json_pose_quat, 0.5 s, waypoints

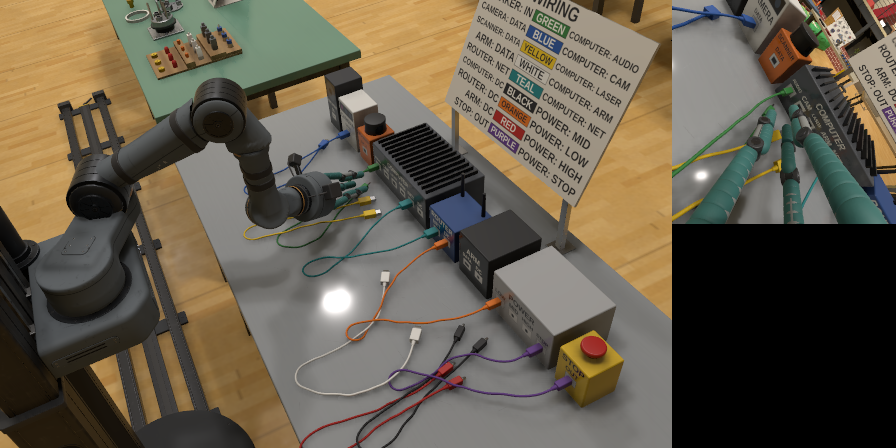R 661 147 54, 82 39 -42, 38 18 91, 25. Base. Camera 241 -908 963, 23 70 -67, 90 -42 -12
{"arm": {"position": [0.661, 0.147, 0.054], "rotation": [0.287, 0.450, 0.712, 0.455], "gripper": 0.025}, "base": [0.000, 0.000, 0.000]}

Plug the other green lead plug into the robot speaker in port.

{"arm": {"position": [0.690, 0.150, 0.043], "rotation": [0.290, 0.454, 0.710, 0.454]}}
